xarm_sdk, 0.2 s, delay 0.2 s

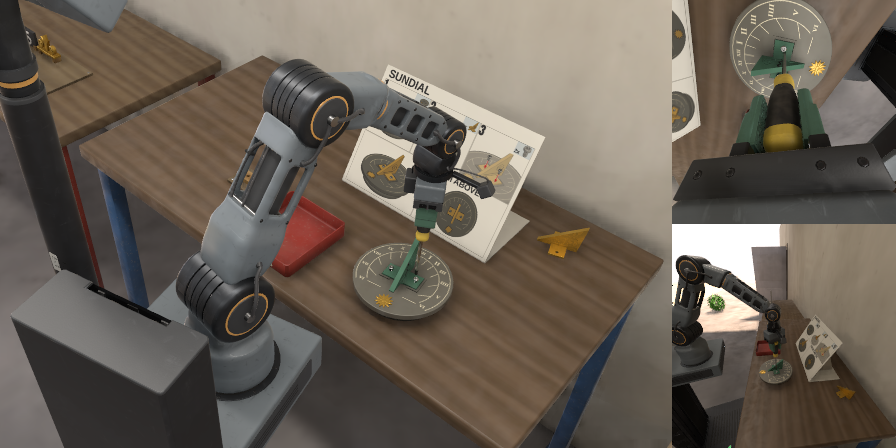R 478 -162 1070, 0 0 -100, -96 -30 0, 29. Base. Camera -531 -476 1982, 66 33 -67, 47 -88 3
arm.set_servo_cartesian([478.0, -162.5, 1069.6, 179.8, 0.1, -72.8])
arm.set_gripper_position(265)
base.move(0.0, 0.0, 0.0)

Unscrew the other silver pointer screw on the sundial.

arm.set_servo_cartesian([478.0, -162.2, 1069.8, 179.8, 0.1, -83.9])
arm.set_gripper_position(4)
